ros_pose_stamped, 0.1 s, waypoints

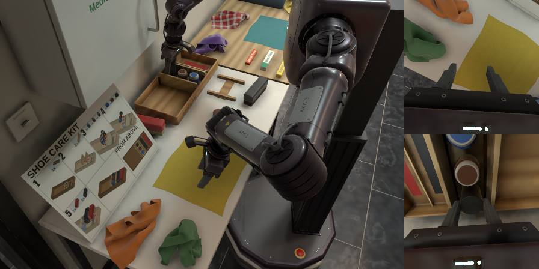R 560 -333 835, 17 -5 -98, 31 95 0, 43. L 353 264 894, 34 4 -94, 10 -99 0, 59. Base. Camera 280 893 1781, 8 -67 -74, -99 -12 0
right_pose: {position: {x: 0.5601, y: -0.3326, z: 0.8351}, orientation: {x: 0.157, y: 0.984, z: -0.013, w: 0.087}}
right_gripper: {position: 0.0432}
left_pose: {position: {x: 0.3529, y: 0.2637, z: 0.8937}, orientation: {x: -0.983, y: -0.049, z: -0.174, w: 0.010}}
left_gripper: {position: 0.0591}
base: {forward: 0.0000, left: 0.0000, turn_left: 0.000}

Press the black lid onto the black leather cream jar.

right_pose: {position: {x: 0.5590, y: -0.3318, z: 0.8333}, orientation: {x: 0.152, y: 0.984, z: -0.012, w: 0.089}}
right_gripper: {position: 0.0334}
left_pose: {position: {x: 0.3529, y: 0.2637, z: 0.8938}, orientation: {x: -0.983, y: -0.049, z: -0.175, w: 0.010}}
base: {forward: -0.0002, left: 0.0000, turn_left: 0.001}
